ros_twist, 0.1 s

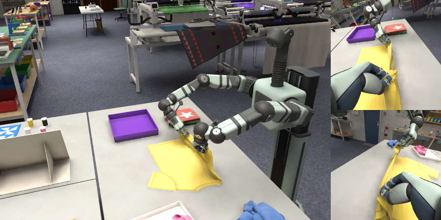R 523 -125 69, -60 0 -80, 13 99 -11, 0, tips 14 42 101, 15 52 105, 4 51 105, -10 45 103. L 531 152 130, -59 0 -81, -41 87 29, 0, tips 12 -44 99, 18 -50 105, 3 -49 105, -11 -43 102. Base. Camera 1045 1186 893, -26 -86 -44, -95 30 -3

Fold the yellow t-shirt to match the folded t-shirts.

right_twist: {linear: {x: 0.028, y: 0.001, z: -0.013}, angular: {x: -0.01, y: 0.16, z: -0.01}}
right_gripper: {position: 0.000}
right_thumb: {thumb_x: 0.000, thumb_y: 0.000, thumb_z: 0.000}
right_index: {index_x: 0.000, index_y: 0.000, index_z: 0.000}
right_middle: {middle_x: 0.000, middle_y: 0.000, middle_z: 0.000}
right_ring: {ring_x: 0.000, ring_y: 0.000, ring_z: 0.000}
left_twist: {linear: {x: 0.058, y: 0.003, z: -0.026}, angular: {x: 0.00, y: 0.05, z: 0.00}}
left_gripper: {position: 0.000}
left_thumb: {thumb_x: 0.000, thumb_y: 0.000, thumb_z: 0.000}
left_index: {index_x: 0.000, index_y: 0.000, index_z: 0.000}
left_middle: {middle_x: 0.000, middle_y: 0.000, middle_z: 0.000}
left_ring: {ring_x: 0.000, ring_y: 0.000, ring_z: 0.000}
cmd_vel: {linear: {x: 0.000, y: 0.000}, angular: {z: 0.00}}
